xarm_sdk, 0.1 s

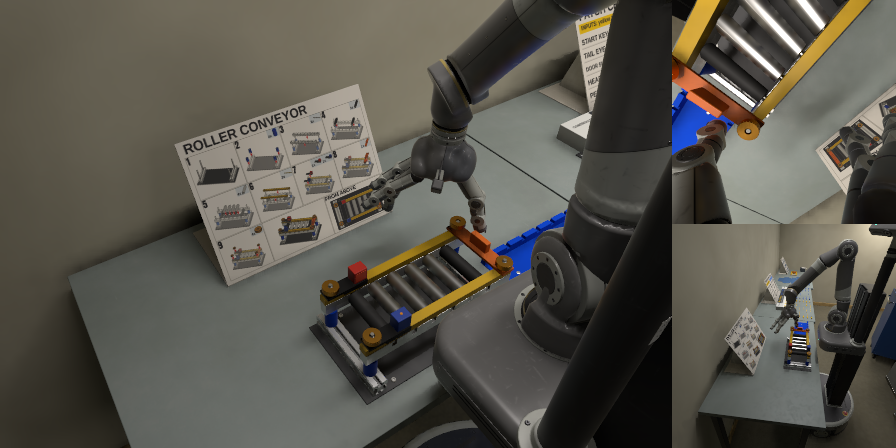R 395 -35 950, 3 1 -100, 76 65 3, 152, tips 0 -90 175, 30 124 157, 0 89 178, -30 124 157. Base. Camera -180 523 1635, 64 -38 -67, -52 -85 -1
arm.set_servo_cartesian([394.6, -35.1, 949.6, 178.1, 0.6, 130.2])
arm.set_gripper_position(850)
arm.move_thumb(0.0, -90.4, 175.4)
arm.move_index(30.3, 123.9, 157.2)
arm.move_middle(0.0, 88.9, 177.7)
arm.move_ring(-30.3, 124.2, 157.3)
base.move(0.0, 0.0, 0.0)

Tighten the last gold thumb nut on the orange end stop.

arm.set_servo_cartesian([402.0, -30.0, 949.5, 177.9, 0.2, 130.2])
arm.move_thumb(0.0, -93.4, 175.4)
arm.move_index(30.3, 124.9, 157.2)
arm.move_middle(0.0, 90.2, 178.4)
arm.move_ring(-30.3, 125.5, 155.9)
base.move(-0.2, 0.0, 0.0)
